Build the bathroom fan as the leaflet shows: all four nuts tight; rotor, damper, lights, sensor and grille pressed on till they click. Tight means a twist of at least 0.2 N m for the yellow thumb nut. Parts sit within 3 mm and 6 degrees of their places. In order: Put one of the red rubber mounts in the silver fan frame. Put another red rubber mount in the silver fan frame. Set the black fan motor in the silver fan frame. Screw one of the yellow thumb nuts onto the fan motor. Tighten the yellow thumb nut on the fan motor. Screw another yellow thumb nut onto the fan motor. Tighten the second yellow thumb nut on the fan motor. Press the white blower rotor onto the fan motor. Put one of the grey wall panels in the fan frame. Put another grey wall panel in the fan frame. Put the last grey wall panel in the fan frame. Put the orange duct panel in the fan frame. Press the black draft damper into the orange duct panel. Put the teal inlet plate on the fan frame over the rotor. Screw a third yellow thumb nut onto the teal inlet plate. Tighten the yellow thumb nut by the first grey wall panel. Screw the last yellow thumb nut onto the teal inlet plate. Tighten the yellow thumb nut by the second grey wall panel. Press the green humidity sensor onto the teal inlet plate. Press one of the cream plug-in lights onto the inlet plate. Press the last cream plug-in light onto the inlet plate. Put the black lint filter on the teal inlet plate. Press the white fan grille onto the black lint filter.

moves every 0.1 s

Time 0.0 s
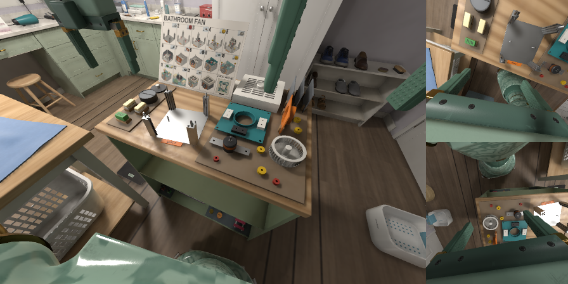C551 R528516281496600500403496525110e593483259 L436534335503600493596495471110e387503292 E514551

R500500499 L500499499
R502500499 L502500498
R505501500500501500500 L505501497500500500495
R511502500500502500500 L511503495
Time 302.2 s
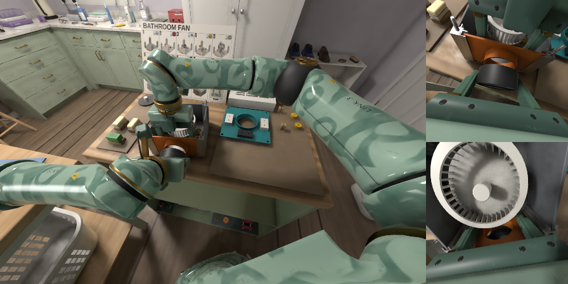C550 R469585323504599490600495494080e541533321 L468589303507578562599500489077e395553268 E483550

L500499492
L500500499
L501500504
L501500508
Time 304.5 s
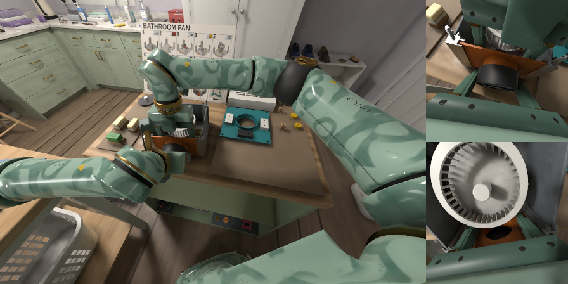C550 R469585323504599490600495494080e541533321 L468589308507578562599500489077e395553269 E483550

L500499502
L500499502
hold
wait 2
L500499500
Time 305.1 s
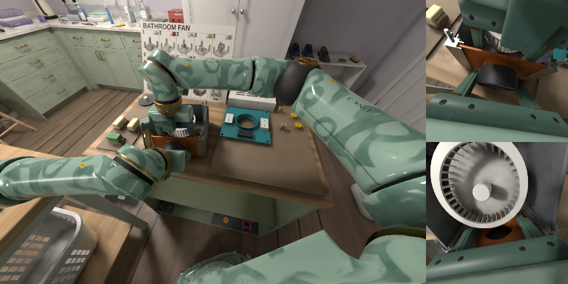C550 R469585323504599490600495494080e541533321 L468589309507578562599500489077e395553269 E483550

R500500499 L501500502
L501500503
L501500503
L500499503
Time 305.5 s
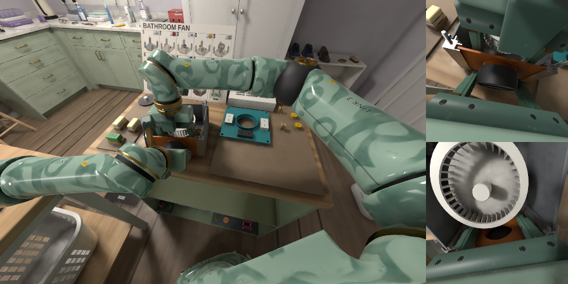C550 R469586323504599490600495494080e541533321 L468589310507578562599500489077e395553269 E483550

L500499503
R499500499 L501499503
L501499503
R500499499 L501499503
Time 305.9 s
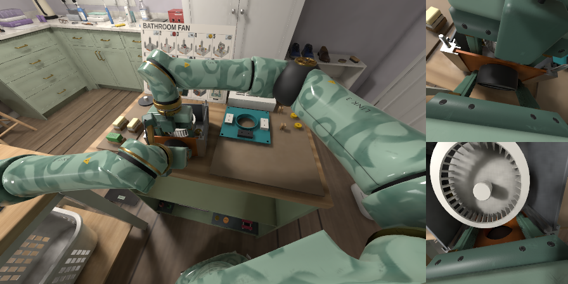C550 R469586322504599490600495494080e541533321 L468589312507578562599500489077e396553269 E483550

L500499502
R501499498 L500500502
L500500502
R500500497 L500500503
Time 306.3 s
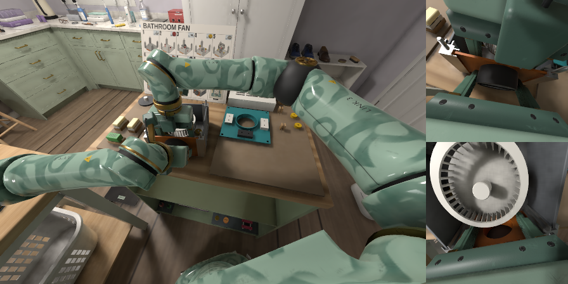C550 R469586322504599490600495494080e541533321 L468589312507579562599500488077e396553269 E483550

R500500496 L500499504
R500500495 L500499505
R500500494 L500499506
R500499493 L500500508
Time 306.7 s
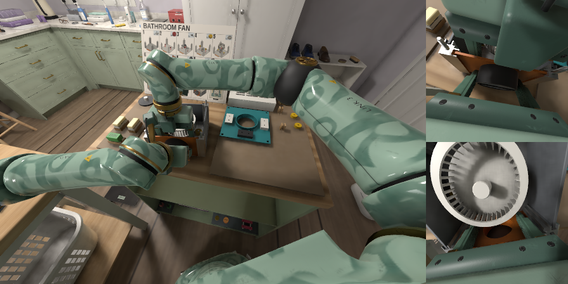C550 R469586322504600492600495494080e542533321 L468589312507579561599500488077e396553270 E483550

L500500509
R500500492 L500500510
R500500491 L500500512
R500501490 L500501513
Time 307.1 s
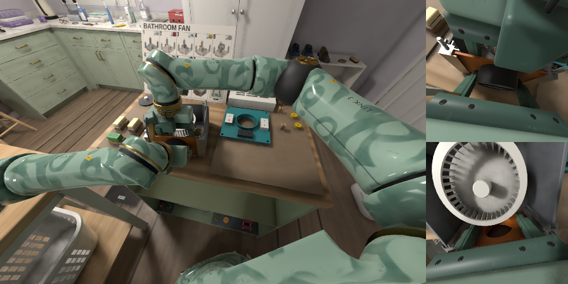C550 R469585323504600493600496494080e542532321 L469589313507579561599500488077e396553270 E483550

R500501489 L500501514
R500501488 L500501515
R500501487 L500501516
hold
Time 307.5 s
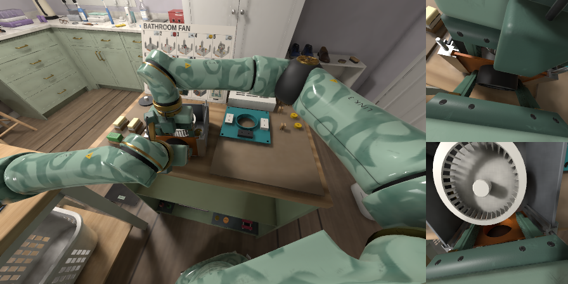C550 R469585323504600495600496494080e542532321 L469589313507580560599500488077e396553270 E483550

hold
R499501487
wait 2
R500501488 L500500513
R500501490 L500500511
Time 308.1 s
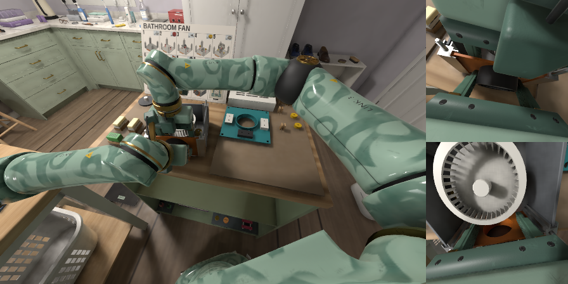C550 R469585323504600495600496494080e542532321 L469589313507580560599500488077e396553270 E483550

R501501492 L500500509
R501501494 L500500507
R500501495 L500499505
R500501497 L500499503
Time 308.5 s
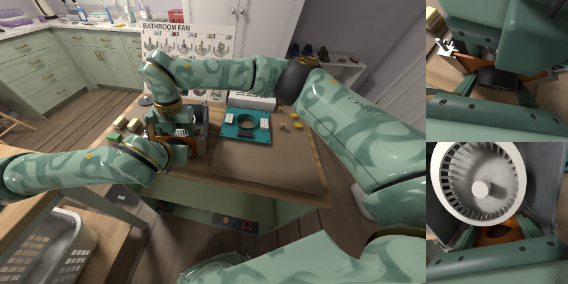C550 R469585322504600492600495494080e542532321 L468589313507579560599500488077e396553270 E483550

R500500498 L500499502
R500500499 L500499501
R500500500 L500499500
R500500501
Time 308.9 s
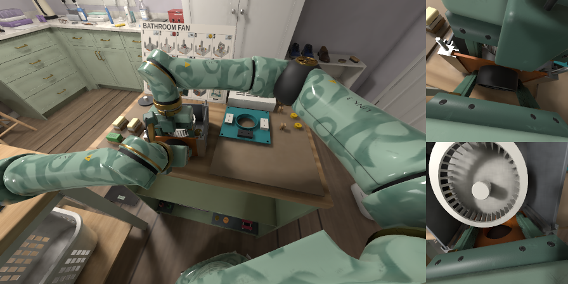C550 R469586322504599490600495494080e541533321 L468589312507579561599500488077e396553269 E483550

L500499499
R501499501 L500499498
hold
hold
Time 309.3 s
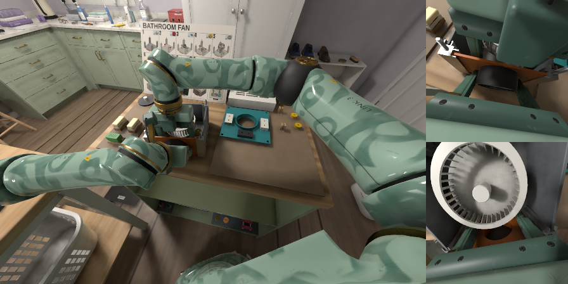C550 R469586323504599490600495494080e542532321 L468589312507579561599500488077e396553269 E483550

hold
R500500499
hold
R499500498
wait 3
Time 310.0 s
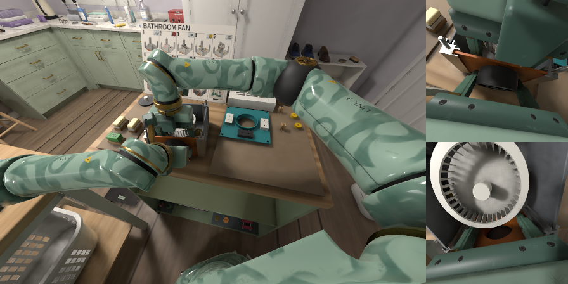C550 R469586323504599490600495494080e541533321 L468589312507578562599500489077e396554269 E483550

hold
L500499500
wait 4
L500499498
hold
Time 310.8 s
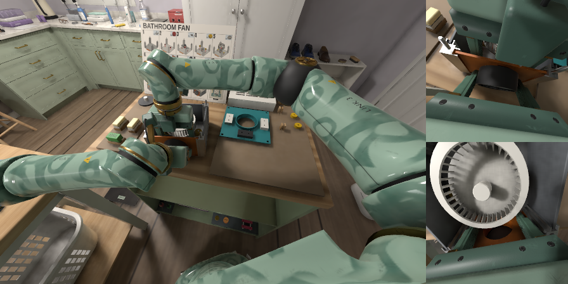C550 R469586323504599490600495494080e541533321 L468589312507578562599500489077e396553269 E483550

hold
hold
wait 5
L500499496
L500499492
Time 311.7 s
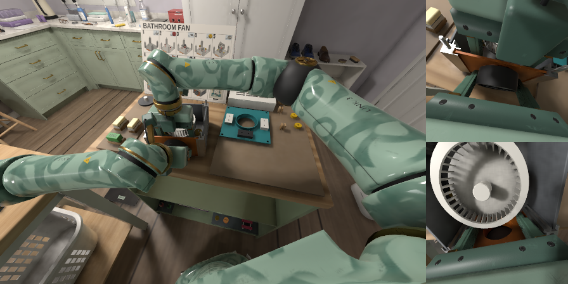C550 R469586323504599490600495494080e541533321 L468589311507578562599500489077e396553269 E483550

L500499488
L500500485
L499500484
L499499485
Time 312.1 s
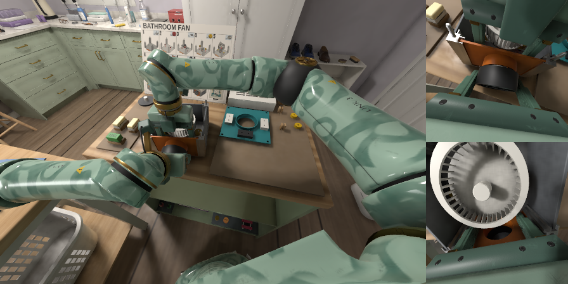C550 R469586323504599490600495494080e541533321 L468589306507578562599500489077e395553268 E483550

L500499488
L500500492
L500500498
L500500503
